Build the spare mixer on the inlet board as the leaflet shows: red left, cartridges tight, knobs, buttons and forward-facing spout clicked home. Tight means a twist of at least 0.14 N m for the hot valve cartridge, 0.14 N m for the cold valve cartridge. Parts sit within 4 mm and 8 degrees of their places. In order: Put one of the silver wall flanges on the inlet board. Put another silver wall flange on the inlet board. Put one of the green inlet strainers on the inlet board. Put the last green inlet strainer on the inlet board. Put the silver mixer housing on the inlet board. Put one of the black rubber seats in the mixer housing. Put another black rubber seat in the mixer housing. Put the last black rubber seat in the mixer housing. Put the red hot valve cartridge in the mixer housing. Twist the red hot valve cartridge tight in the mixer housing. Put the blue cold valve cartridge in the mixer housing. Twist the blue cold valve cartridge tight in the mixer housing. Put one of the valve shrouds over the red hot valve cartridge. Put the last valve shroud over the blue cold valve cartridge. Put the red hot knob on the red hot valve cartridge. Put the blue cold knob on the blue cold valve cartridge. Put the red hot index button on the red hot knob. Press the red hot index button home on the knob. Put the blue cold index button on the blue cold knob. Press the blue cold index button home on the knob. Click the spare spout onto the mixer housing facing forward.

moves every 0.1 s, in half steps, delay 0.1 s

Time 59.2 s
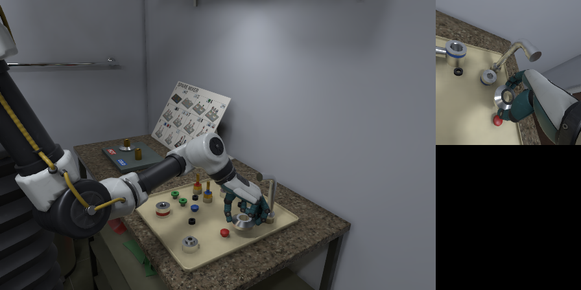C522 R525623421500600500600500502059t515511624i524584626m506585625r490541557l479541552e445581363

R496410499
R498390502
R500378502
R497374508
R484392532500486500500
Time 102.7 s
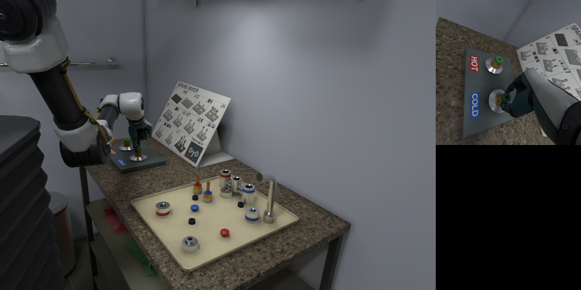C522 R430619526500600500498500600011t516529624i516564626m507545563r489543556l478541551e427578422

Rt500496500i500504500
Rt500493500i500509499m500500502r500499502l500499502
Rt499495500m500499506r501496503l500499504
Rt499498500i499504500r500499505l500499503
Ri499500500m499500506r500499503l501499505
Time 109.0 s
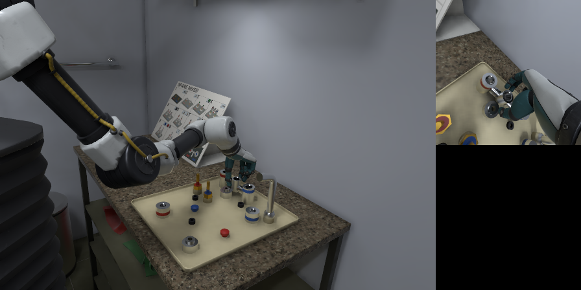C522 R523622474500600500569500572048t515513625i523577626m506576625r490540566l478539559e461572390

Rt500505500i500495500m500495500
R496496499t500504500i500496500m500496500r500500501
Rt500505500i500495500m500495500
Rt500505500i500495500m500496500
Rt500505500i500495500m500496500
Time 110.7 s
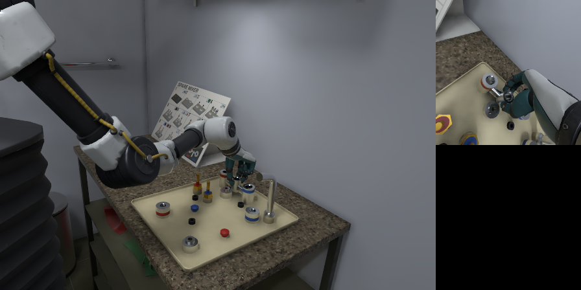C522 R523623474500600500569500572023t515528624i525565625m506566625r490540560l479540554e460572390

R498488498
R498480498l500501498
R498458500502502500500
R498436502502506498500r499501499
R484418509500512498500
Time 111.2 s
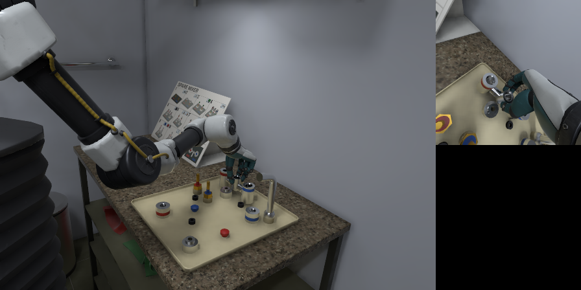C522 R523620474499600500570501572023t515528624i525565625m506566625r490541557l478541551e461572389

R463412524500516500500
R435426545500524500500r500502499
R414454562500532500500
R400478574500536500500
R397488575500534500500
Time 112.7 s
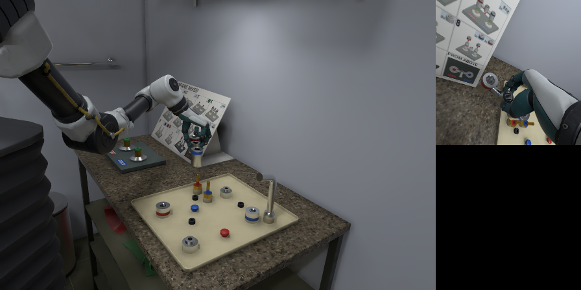C522 R487603501500600500594500534023t515528624i525565625m506566625r490543556l478542551e431567419

B500500517
B500500533
B500500548
B500500560
B500500567
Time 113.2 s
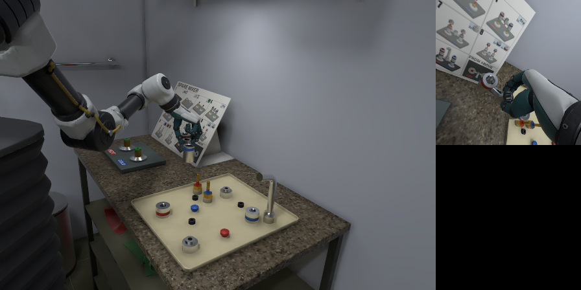C522 R473603512500600500590500544023t515528624i525565625m506566625r490543556l478542551e425567426

B500500573
Rt503526491i496485495 B500500575
B500500571
B500500564
B500500552
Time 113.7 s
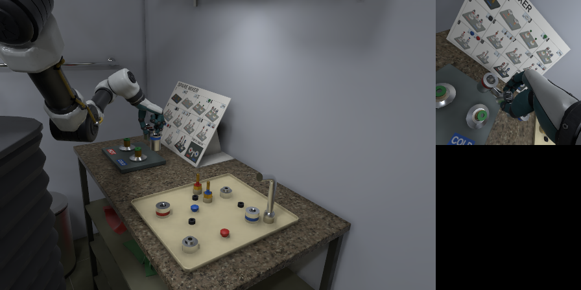C522 R439603531500600500577500564023t516527624i523565625m506566625r490543556l478542551e414567436

B500500539
B500500523
hold
hold
hold
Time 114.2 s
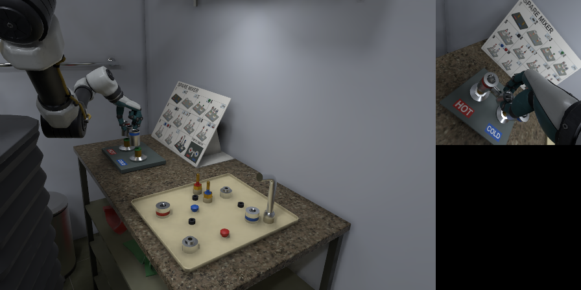C522 R420603538500600500569500573023t516527624i523565625m506566625r490543556l478542551e407567440

hold
hold
hold
hold
hold
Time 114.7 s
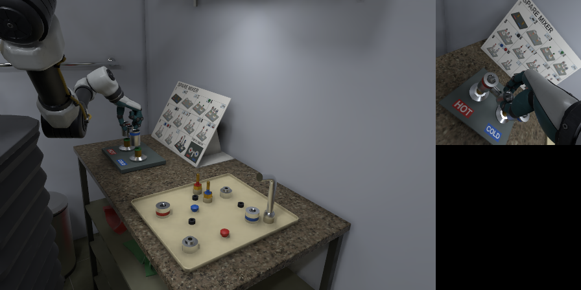C522 R420603538500600500569500573023t516527624i523565625m506566625r490543556l478542551e407567440

Rt501526491
hold
hold
R500496498500498500500
R502500498500494500500
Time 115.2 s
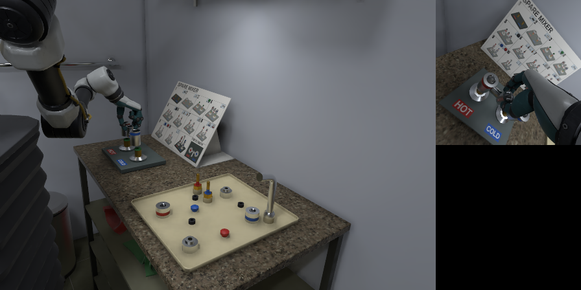C522 R420603538500600500569500573023t515527624i523565625m506566625r490543556l478542551e407567440

R504502499500492500500
R504502499500492500500
R502502498
R502502498500496498500
R500502498
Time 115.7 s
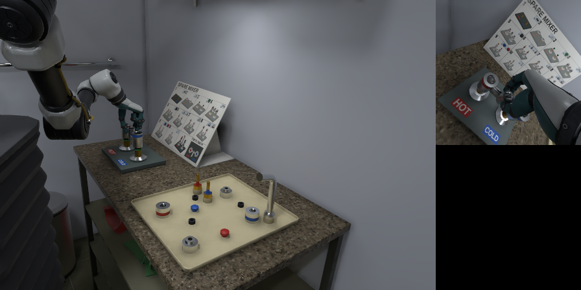C522 R421605538500600500564501576023t515527624i523565625m506566625r490543556l478542551e408568439

R498504498
R498504498
R498504498
R498504498
R499504496
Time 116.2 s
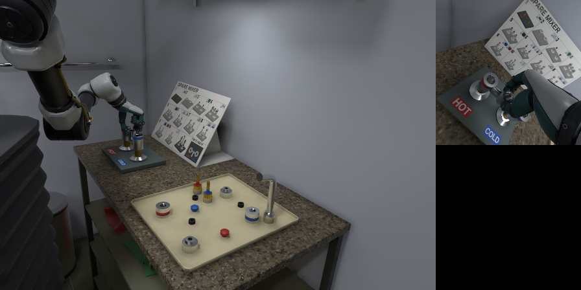C522 R421608538500600500564500577023t515527624i523565625m506566625r490543556l478542551e409568439

R499504496t501526491
R498504498
R498504498
R498504498
R498504498
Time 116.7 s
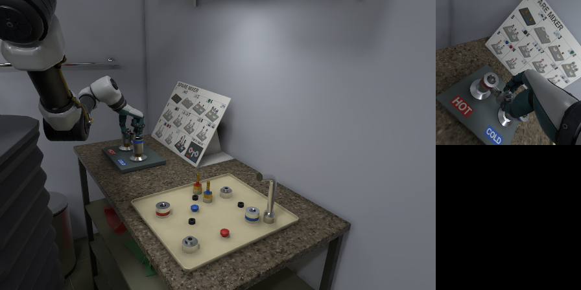C522 R421611538500600500564500577023t515527624i523565625m506566625r490543556l478542551e409569438

R498504498
R498502498
R498500498
R499500496
R498494498
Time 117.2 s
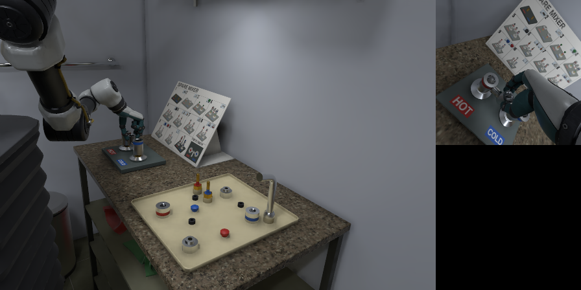C522 R421612538500600500564500577023t515527624i523565625m506566625r490543556l478542551e409569438

hold
R498494498
hold
Rt500526491
hold
R498496498t500521493i499488496m500490496
Rt500508498i500495499m500496499
Rt500499500i500501500m500501500
Rt500497500i499503500m500503500
Rt500496500i499505500m500505500
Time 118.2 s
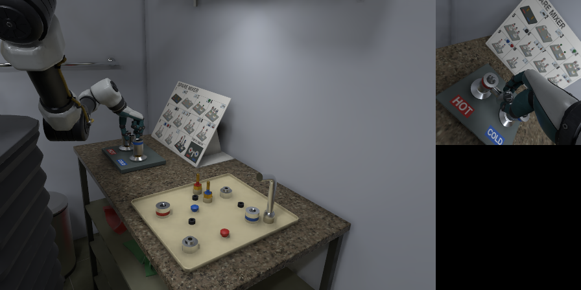C522 R421612538500600500564500577025t515526624i524566625m505567625r490543556l478542551e409569438

Rt500491500i500510500m500509500r500499502l500500502
Rt500493500i500507500m501506500r500498506l500499503
Rt500496500i501504500r500498504l501498506
Rr500497504l500499504
R498494498t500501500r500498504l500500503
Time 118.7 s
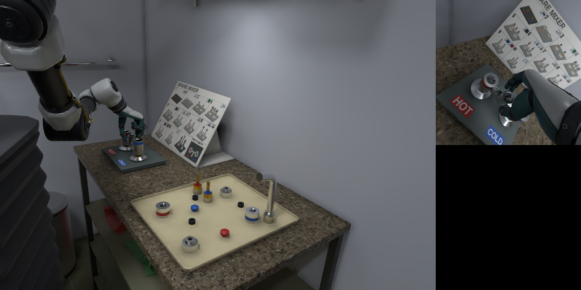C522 R421612538500600500564500577043t515518624i523575625m506575625r490541560l478540555e409569438

R498488498l500500502
R498482498
R499476496r500501502
R502466486500498500500l501500501
R511456471500494500500
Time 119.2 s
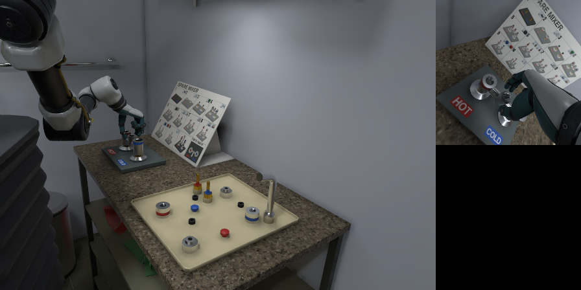C522 R421609538500600500564500577042t515518624i524575625m506575625r490540565l478540558e409569438

R528462444502486500500l500499501
R541476416502478498500
R553490394502472498500
R557494386502470498500
R557498386502472498500
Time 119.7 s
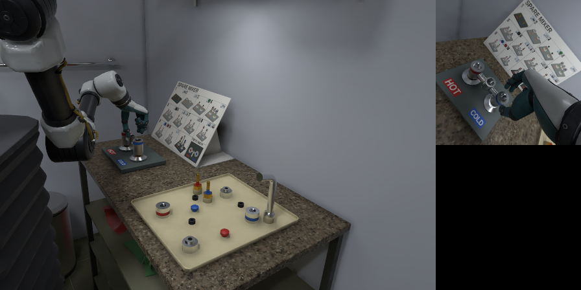C522 R430603522501600502552498585042t515518624i524575625m506575625r490540566l478539560e418579423

R556498388502474498500
R556500390502472500500
R555504394502468500500
R551524397502470498500
R545544406500474500500
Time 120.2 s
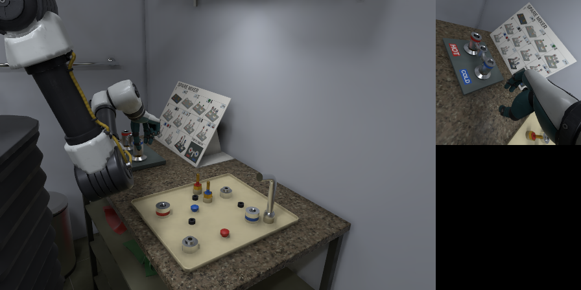C522 R445603493501600505528495596042t515518624i524575625m506575625r490540566l478539560e452580392

R530564434500480500500
R511574470500484500500
R499568494500490500500
R498550502500492500500
R498528502
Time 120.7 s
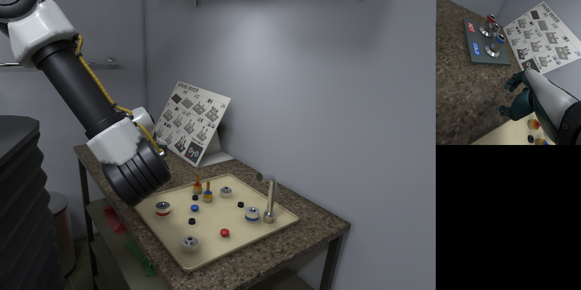C522 R452619479501600506511494599042t515518624i524575625m506575625r490540566l478539560e468569374

R500512500
hold
hold
hold
hold
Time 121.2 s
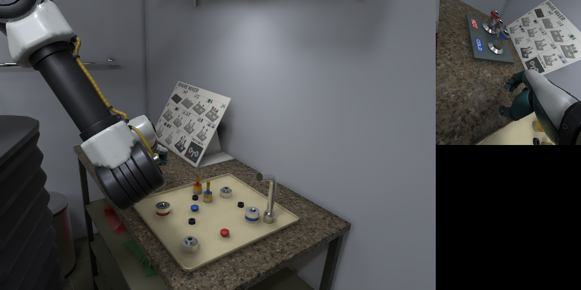C522 R452623479501600506509494599042t515518624i524575625m506575625r490540566l478539560e466570374

R495498503
R495498505
hold
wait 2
B500500495
B500500483
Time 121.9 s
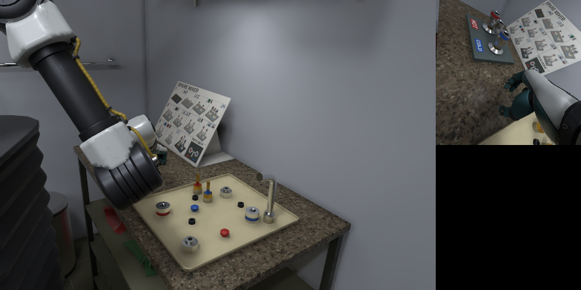C522 R452623480501600506509494599042t515518624i524575625m506575625r490540566l478539560e466571374

B500500468
B500500454
B500500442
B500500432
B500500427
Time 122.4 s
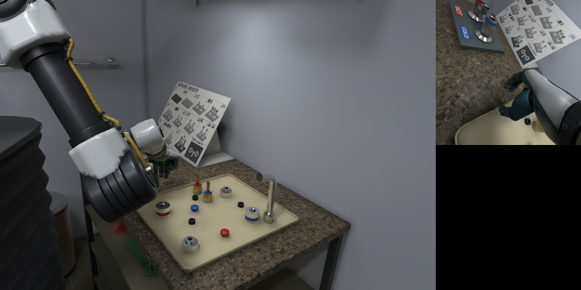C522 R464623469501600506522494597042t515518624i524575625m506575625r490540566l478539560e464571363

B500500424
B500500426
B500500431
B500500441
B500500451
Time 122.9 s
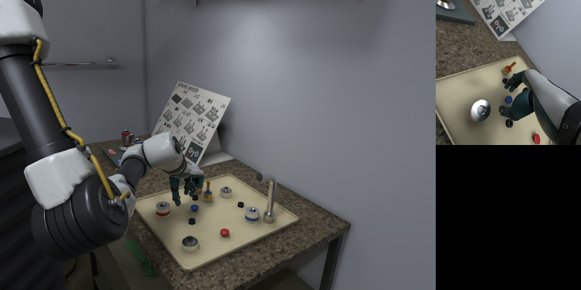C522 R485623443503600505546494588042t515518624i524575625m506575625r490540566l478539560e458571340

B500500465
B500500481
hold
hold
hold
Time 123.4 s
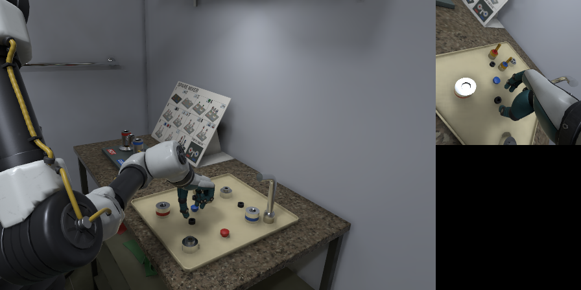C522 R491623430503600505556494583042t515518624i524575625m506575625r490540566l478539560e453571331

hold
hold
Rt500499500i500502500
Rt500493502i498509502m499491497
Rt500482501i496519501m499478480
Rt500475499i494521499m500471461
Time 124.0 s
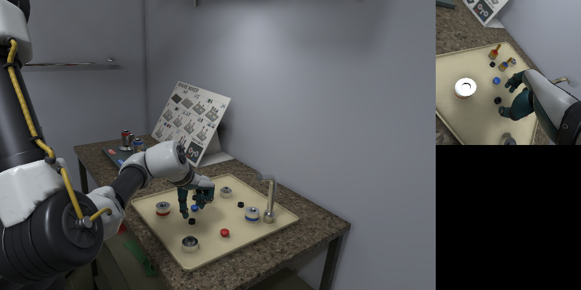C522 R491623431503600505556494583047t515514625i523582627m506569623r490540566l478539560e453571331

Rt500478497i494520496m501480457
Ri495512497m501492475
Rt500494499m500498491
Rm500500496
hold
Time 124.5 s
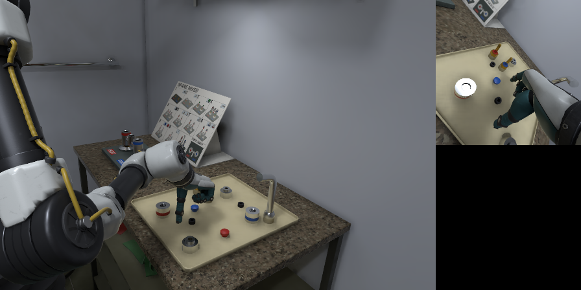C522 R491623431503600505556494583072t515488623i515606623m506543577r490540566l478539560e453571331

hold
hold
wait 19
R500514502t500512501i500488502
R500530502t500516501i500482499
R498544502t500514498i500485496
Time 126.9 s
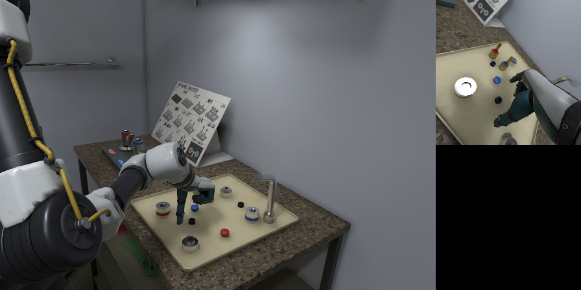C522 R491625431503600505556494583061t515495624i515598625m506544575r490540566l478539560e453571332

R498546502t500510493i500487486
R498538500t501512485i501488485
R500524500t501510486i501490489
R500516502t501512490i501490496
R499508504t500506497i500500499
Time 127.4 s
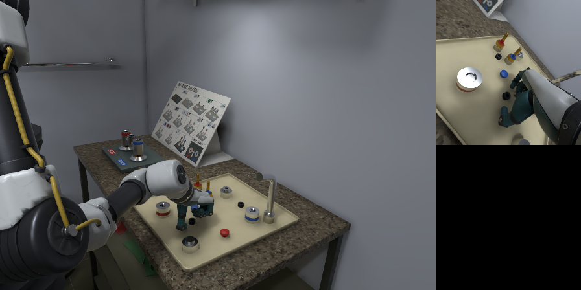C522 R491635430503600505556494583029t516515609i516575608m506544575r490540566l478539560e447575335

Rt500505498i500497499m500500498r500500499l501500499
Rt501504499i501497500m500500499r500500501l501500500
Rt501503499r500500501
Ri501495500m500500501
Rt500503500i500495500
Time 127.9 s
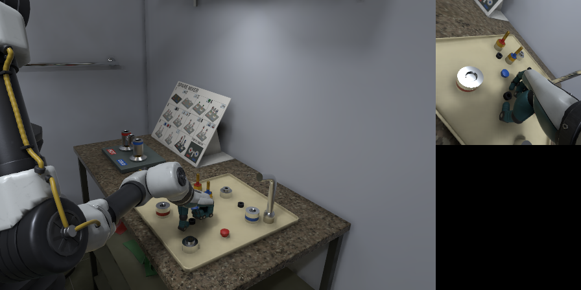C522 R491636431503600505556494583019t517523606i517570608m506544573r490540566l479539560e446575335

Ri500495500
Rt500503500i500495500
Rt501503500i501495500
Rt501503500i501495500
Rt501504500i501495500
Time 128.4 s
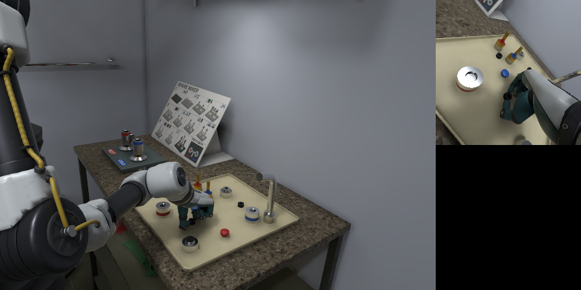C522 R491636431503600505556494583010t517527607i518562608m506543574r490540566l479539560e446575335

Rt500504500i500495500
Rt500500499i500499499
Rt500502498i500497497m500500499r500500498l500500499
Rt500505497i501495496m500500497r500500497l500500497
Rr500500497l501500497
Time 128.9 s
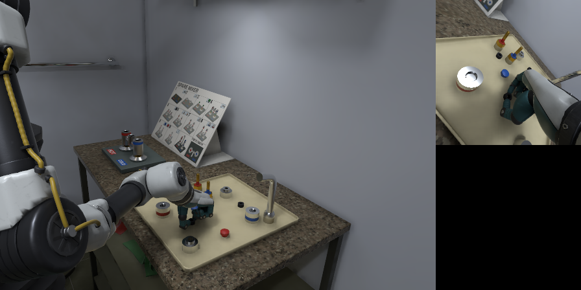C522 R491636431503600505556494583007t518530606i518559608m506544574r490540565l479539559e446575335

Ri501494497m500500497r500500497
Rm500500497r500500497l501500497
Ri501493497m500500497r500500497
Rm500500497r500500497l500500498
Rt499503498m500500497r500500497l500500498
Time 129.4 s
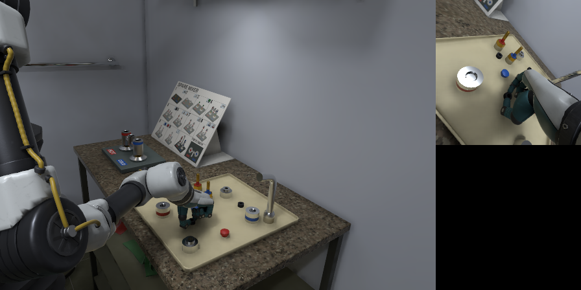C522 R491636431503600505556494583006t518532606i518560608m506544568r490540560l479539554e446575335

R498494502
R498486502m500500497r500501498l500501498
R496474513500498500500
R490466535
R483456560500496500500m500501498r499501499l500501499
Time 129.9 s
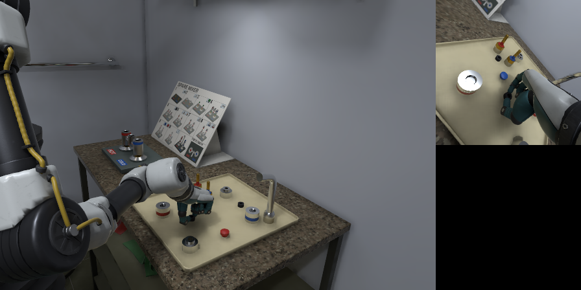C522 R491631434503600505555494583006t518532606i518560608m506544564r491540557l479540552e447576337

R478448579
R475438593500496500500
R474436599500494500500r500502499l500501500
R474438603
R471442607500496500500
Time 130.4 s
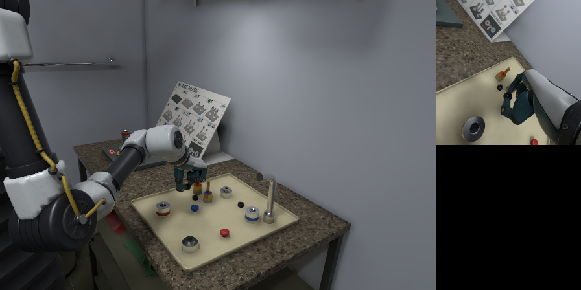C522 R485618454503600505552494585006t518532606i518560608m506545563r490542556l478541551e441583355

R468450610500494500500
R470460613500494500500
R470470614500494498500
R467478616500492498500
R467486616500492500500
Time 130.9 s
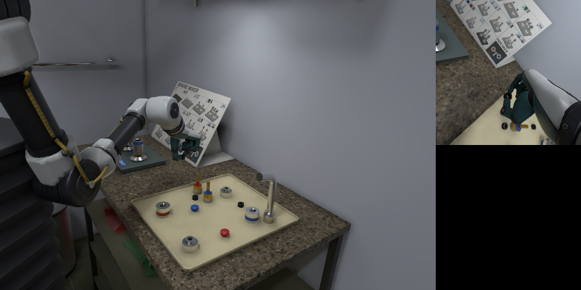C522 R478608483503600505548494588006t518532606i518560608m506545563r490543556l478542551e431582388

R467492616500492500500
R467496616500492498500
R467498618502492498500
R469496608502494500500
R473496593502494500500
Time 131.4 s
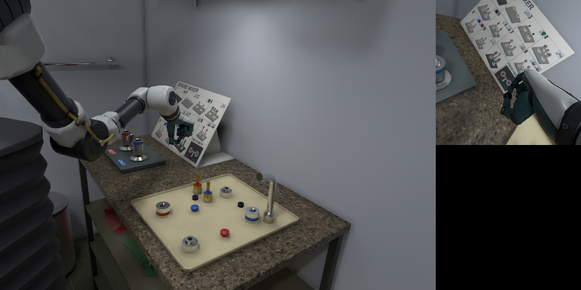C522 R470608514502600505541495591006t518532606i518560608m506545563r490543556l478542551e427570415

R479496571
R485498552502498498500
R489498530
hold
R498496500502500500500
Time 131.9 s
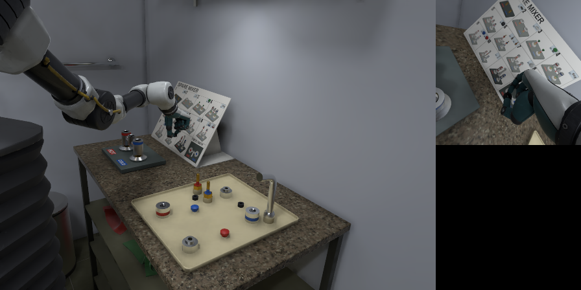C522 R466607530503600505538494592006t518532606i518560608m506545563r490543556l478542551e428556430

hold
hold
R498498500 B500500504
B500500517
B500500534
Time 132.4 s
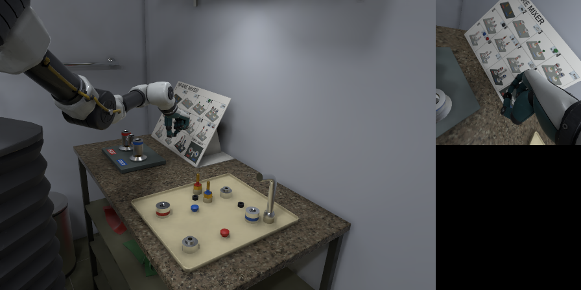C522 R465608531502600506537494593006t518532606i518560608m506545563r490543556l478542551e428556430

B500500550
B500500561
B500500566
Rt498502498i501492496 B500500565
B500500557
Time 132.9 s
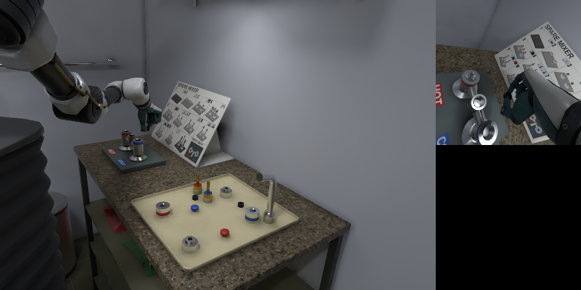C522 R432608545501600506518494598006t518532606i518560608m506545563r490543556l478542551e417555439

B500500543
B500500526
hold
hold
hold
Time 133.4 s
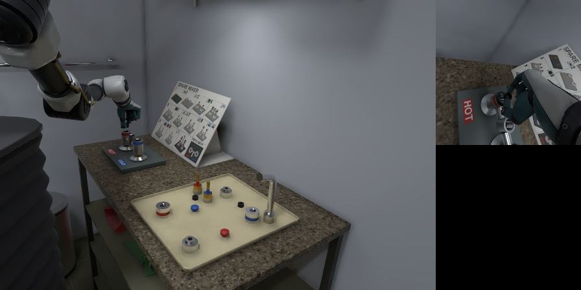C522 R414608550501600506508494600006t517531606i518560608m506545563r490543556l478542551e409556444

hold
hold
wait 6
R498498498
R496500497
R494504497
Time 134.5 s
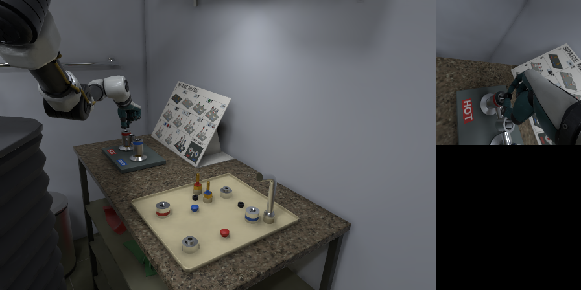C522 R414608550500600506508494600006t517531606i518560608m506545563r490543556l478542551e409556444

R494504497
R494506497
R494504497
R496502497
R498502498
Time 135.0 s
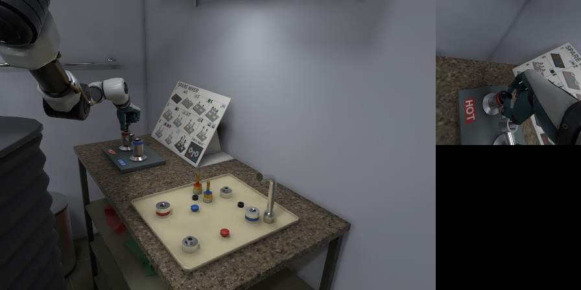C522 R413610550500600506508494600006t517531606i518560608m506545563r490543556l478542551e409555444

R498502498
R498500498
R498500498
R498502498
R498502498
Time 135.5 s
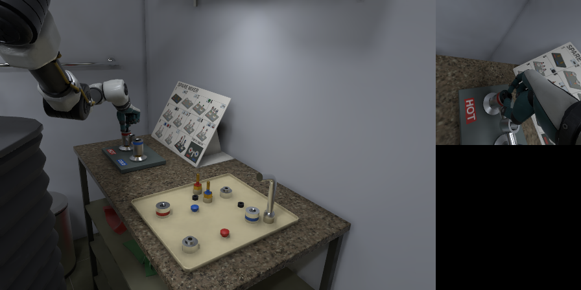C522 R413611550501600506508494600006t517531606i518560608m506545563r490543556l478542551e409555444

R498500500
hold
R498498498
hold
hold
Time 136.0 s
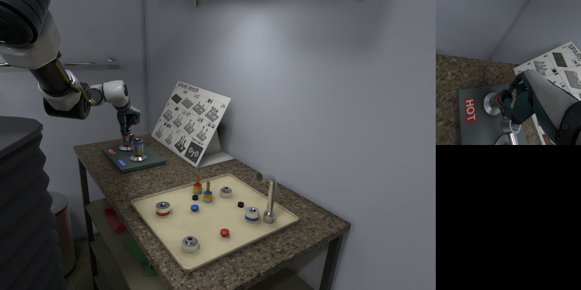C522 R413612550501600506508494600006t517531606i518560608m506545563r490543556l478542551e409555444

hold
hold
hold
R497496495
R497494493
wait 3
Rt499501499i501495497
Rt500501500i500499500
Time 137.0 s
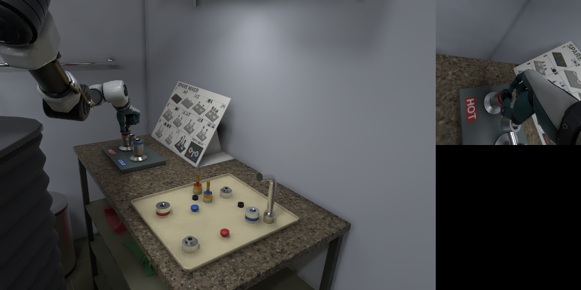C522 R413612550501600506508494600006t517531606i518560608m506545563r490543556l478542551e409556443

Rt500498500i500502500
Rt500496500i500504500
Rt500493500i499508499m500500501r500500501l500500501
Rm500499506r500500503l501498503
Rr500499503l500499503
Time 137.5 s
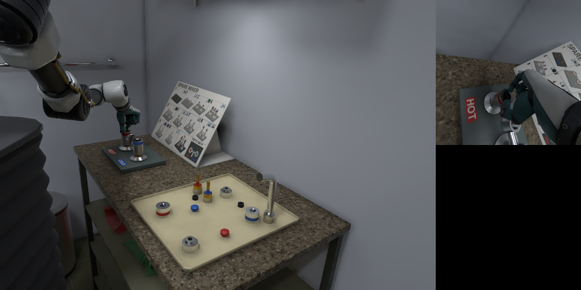C522 R413612550501600506508494600013t517527606i518565608m506545563r490543556l478542551e408556443

Rt499500500m500500506r500498506l501498505
Rt500501500m500500506r500499504l500499503
R498492498m500500505r500500504l500500503
R498486498r500500502l500500502
R498480498r500500502
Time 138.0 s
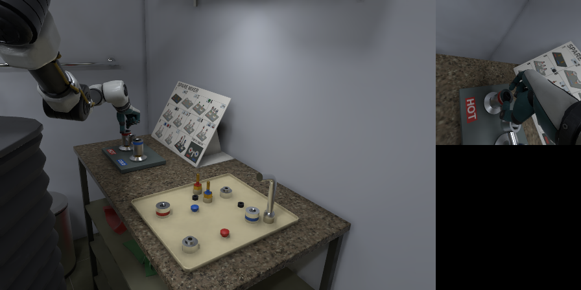C522 R413612550501600506508494600017t517525607i517569608m506544573r490541563l478539557e408556443

R503478492m500500501l500500501
R518476481500502500500r500499501l501500501
R539478464500508500500r500499501
R558484447500516500500r500499501
R570490435500528500500
